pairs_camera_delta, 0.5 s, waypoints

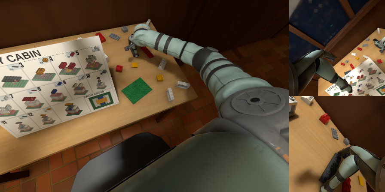R -66 -278 742, -5 38 92, -37 -86 34, 81, tips 14 -17 100, 17 93 102, 3 96 102. L -196 -196 172, -11 41 90, 49 81 -31, 81, tips 13 10 103, 18 -89 104, 3 -90 105. Base. Head -30 55. Camera 1274, 10 -41 -91

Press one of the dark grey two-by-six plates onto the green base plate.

R: position x=+1 y=+1 z=+1 rotation rx=+0.1 ry=+0.9 rz=-0.3 thumb thumb_x=-1 thumb_y=+0 thumb_z=+0 index index_x=+0 index_y=+3 index_z=-3 middle middle_x=+0 middle_y=+0 middle_z=+0 | L: position x=+0 y=+0 z=+0 | head pan=+0.1 tilt=-0.1
